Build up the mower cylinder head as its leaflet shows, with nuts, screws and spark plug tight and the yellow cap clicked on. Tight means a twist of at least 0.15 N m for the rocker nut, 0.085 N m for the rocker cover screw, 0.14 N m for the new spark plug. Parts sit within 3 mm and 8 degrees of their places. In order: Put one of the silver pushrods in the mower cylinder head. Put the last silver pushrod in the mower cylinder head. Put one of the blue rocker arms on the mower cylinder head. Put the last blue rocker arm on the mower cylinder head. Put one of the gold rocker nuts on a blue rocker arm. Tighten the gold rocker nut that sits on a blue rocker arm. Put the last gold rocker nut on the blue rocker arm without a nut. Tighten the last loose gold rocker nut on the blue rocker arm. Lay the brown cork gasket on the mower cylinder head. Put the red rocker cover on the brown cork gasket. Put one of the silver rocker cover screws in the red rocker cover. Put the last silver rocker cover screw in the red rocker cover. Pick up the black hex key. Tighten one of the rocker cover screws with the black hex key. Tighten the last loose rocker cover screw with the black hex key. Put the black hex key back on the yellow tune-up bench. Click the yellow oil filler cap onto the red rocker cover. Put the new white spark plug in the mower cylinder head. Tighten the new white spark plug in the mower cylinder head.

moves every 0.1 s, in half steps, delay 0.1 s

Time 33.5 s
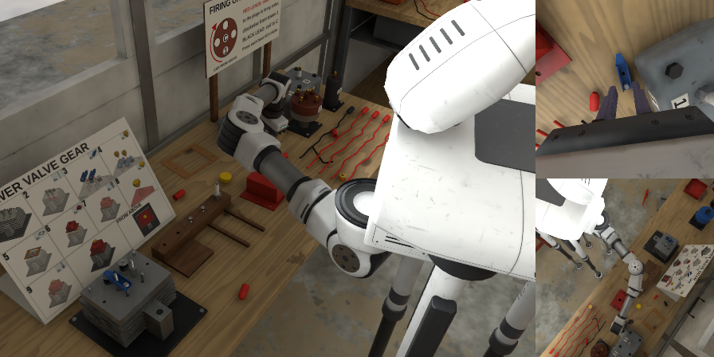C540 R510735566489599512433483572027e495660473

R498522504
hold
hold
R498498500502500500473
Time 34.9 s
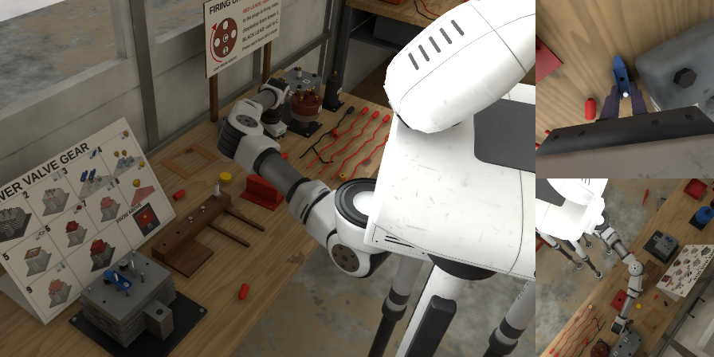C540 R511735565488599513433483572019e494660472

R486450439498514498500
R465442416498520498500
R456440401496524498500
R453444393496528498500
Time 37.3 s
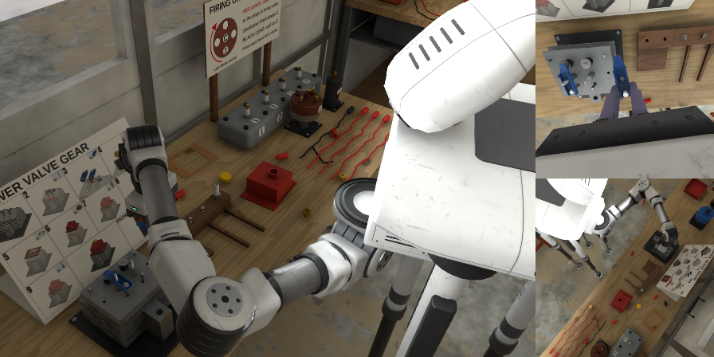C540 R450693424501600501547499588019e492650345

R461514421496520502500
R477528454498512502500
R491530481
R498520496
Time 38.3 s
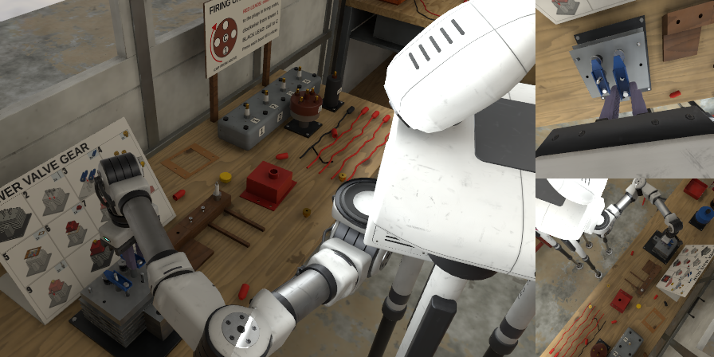C540 R445699412500600500556500583019e496654339

R502508500
R500510500
R500512500
R502512500
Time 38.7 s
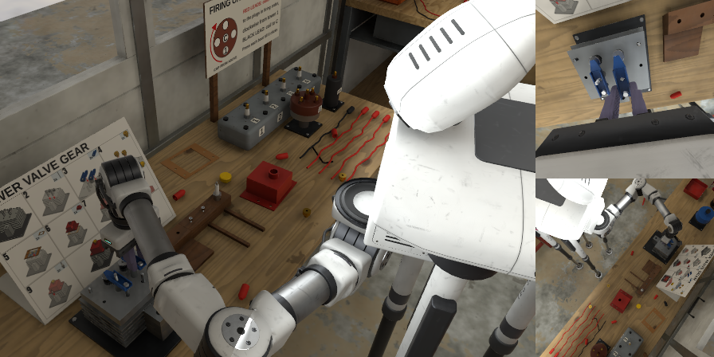C540 R445701412500600500556500583019e496655339

R502512500
R502512500
R500512500
R500512500
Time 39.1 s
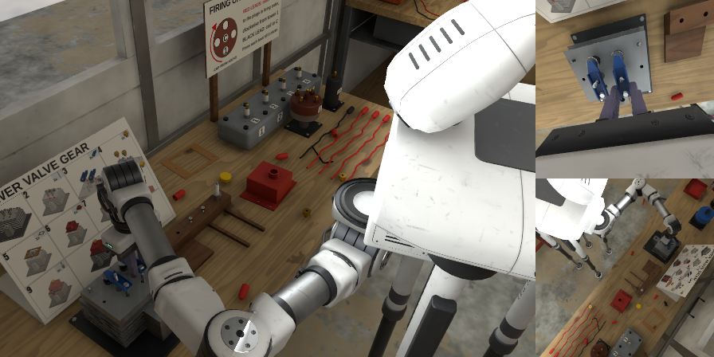C540 R445703412500600500556500583019e496657339

R500512500
R500512500
R500512500
R500514500
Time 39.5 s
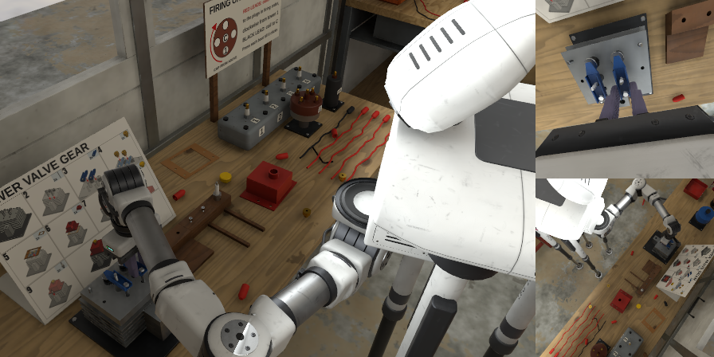C540 R445705412499600500556500583019e497658338

R500498500
R500498500
hold
hold
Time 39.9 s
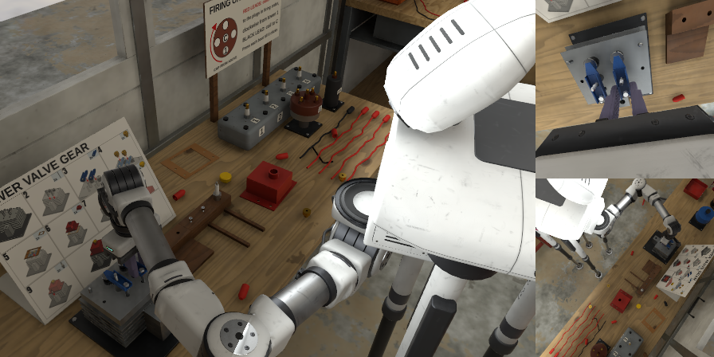C540 R445705412500600500556500583019e496657339

hold
hold
R500500500500500500515
R500500500500500500511
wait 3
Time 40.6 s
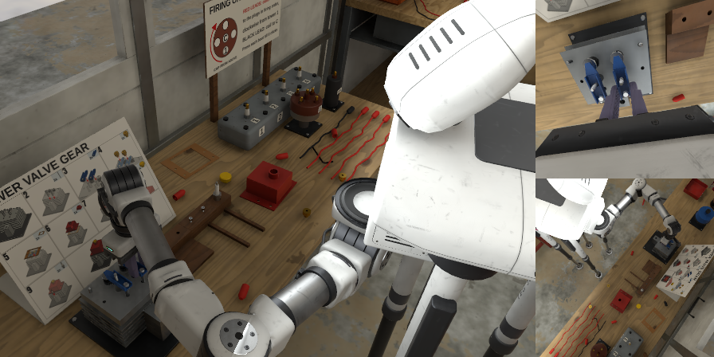C540 R445705412500600500556500583023e496657339

hold
hold
hold
R500484500
R502468500
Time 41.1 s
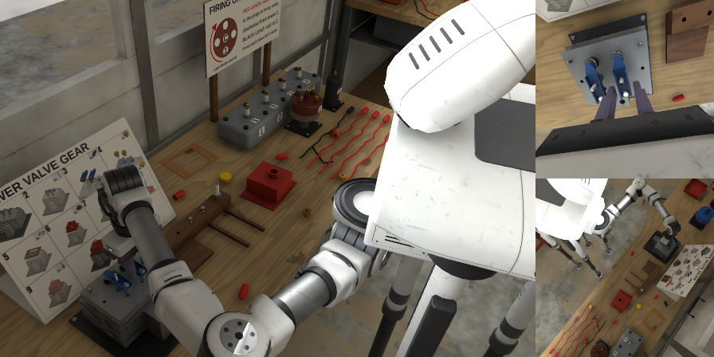C540 R445705412500600500556500583030e496657339

R506454506
R517448515
R544466537500498500500
R570492561500496500516
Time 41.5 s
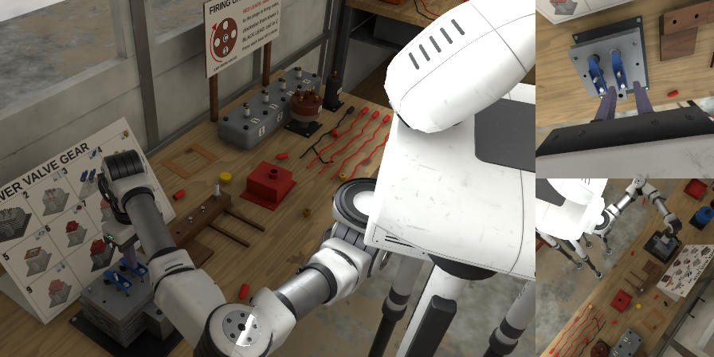C540 R448695415500600500555500583030e496651340

R587512576500494500500
R597524582500492498500
R601532584500492498500
R601534584500494500500
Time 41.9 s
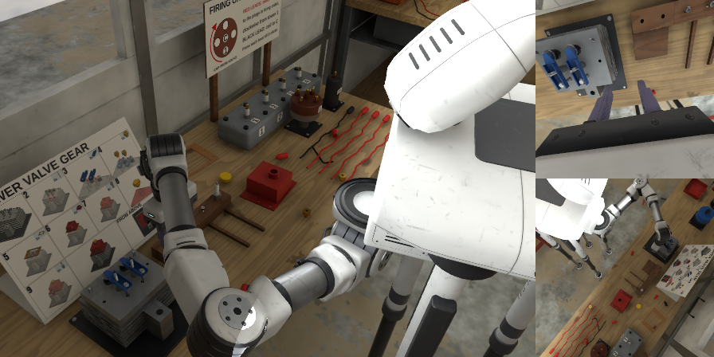C540 R467698431500600499551501586046e491648346

R599536582500494500500
R599536582500494498500e447490571
R601536584502494498500
R603536587502494500500
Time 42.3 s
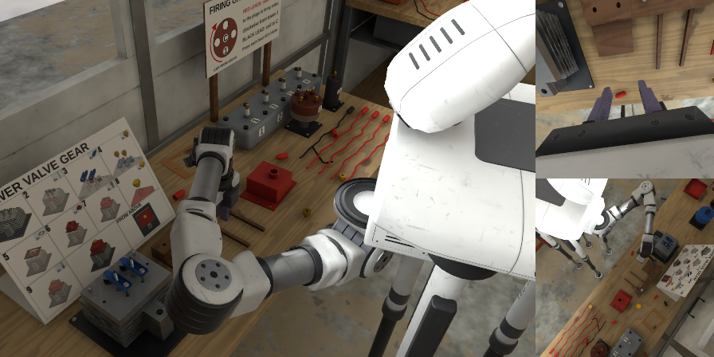C540 R489706449500600499547501588046e481644362

R605534587500494500500
R603534589500494498500e453490643
R601534590502492498500e452526651
R601534590502492498500e466530660
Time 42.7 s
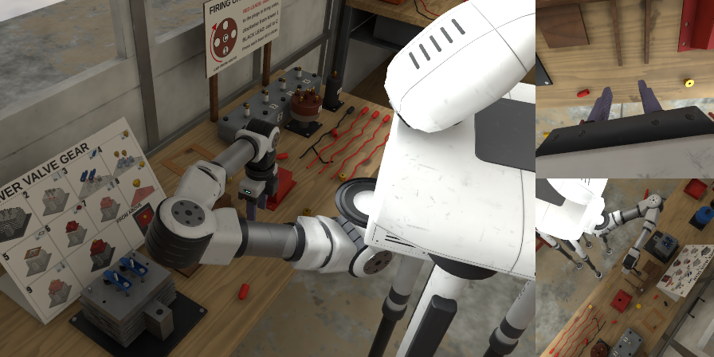C540 R511713468500600499543501590046e470643392

R599536586502494500500e488514662
R595538580502494500500
R586542571502494500500
R570548559500496500500
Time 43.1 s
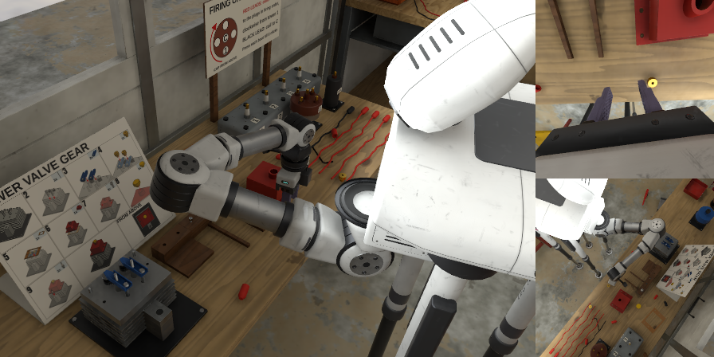C540 R532721486500600499538501592046e470645426

R546544539
R523534519502498498500
R508518506
hold
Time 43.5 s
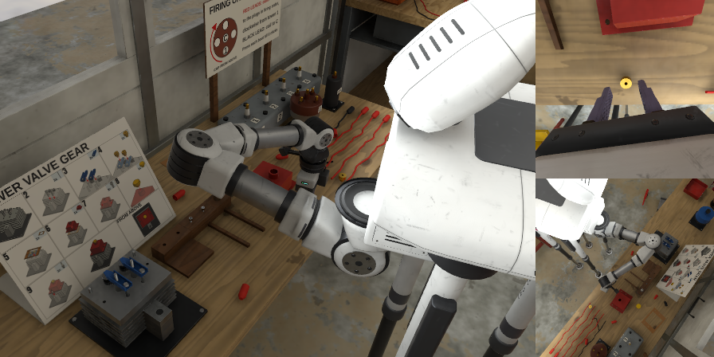C540 R540730493500600499536501593046e473649437

hold
R502512500
R502524500
R502530500
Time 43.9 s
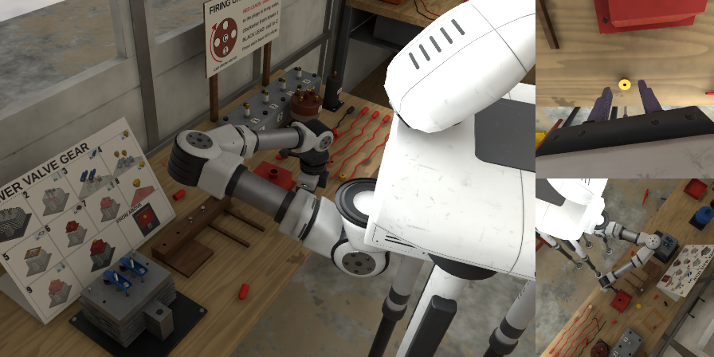C540 R541732493500600500537500593046e473650438

R502530500
R502518500
R500506500
hold
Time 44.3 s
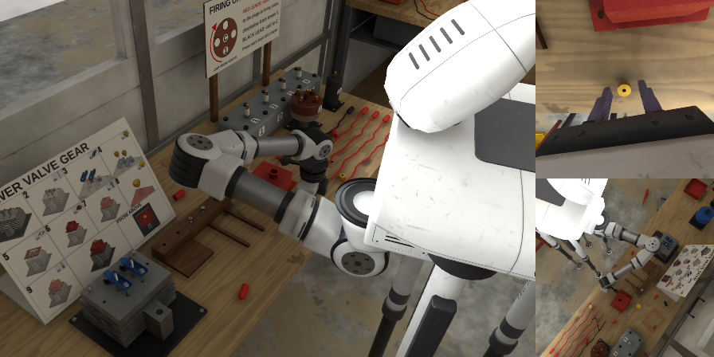C540 R541737493500600500537500593046e473652439

R500500500500500500466
hold
hold
hold
hold
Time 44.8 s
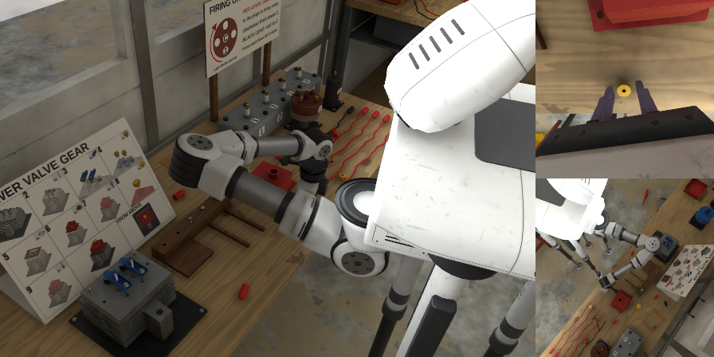C540 R541737493500600500537500593023e473652439

hold
hold
hold
R500486500
R496470498500498500500
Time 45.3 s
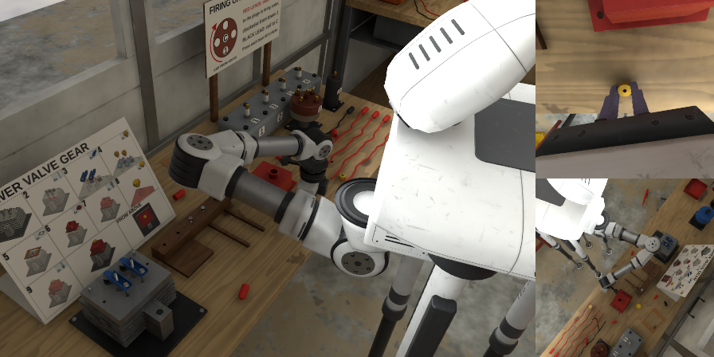C540 R541735493500600500537500593021e473651439

R483452487500490500500
R466442472500480500500
R443446454500466500500
R428456439498454500500e483474383
